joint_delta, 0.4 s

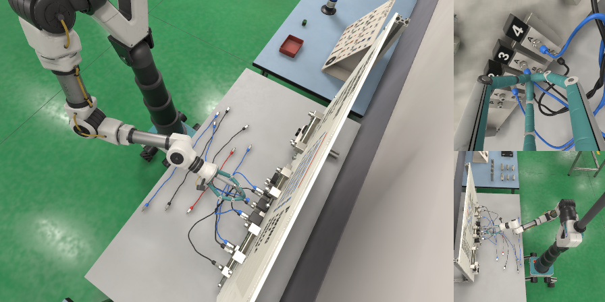R joints 0 21 -26 96 -20 -28 -138, 656 -191 138, 90 12 -42, -42 -8 -91, 0, tips 0 -3 197, 4 4 198, -5 4 197. Torso joints 528. Base. Camera 709 -396 1038, -22 33 -92, 81 59 2

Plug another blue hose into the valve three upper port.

R493499504505495503502509t500506497i488491494m513491495 B500500500
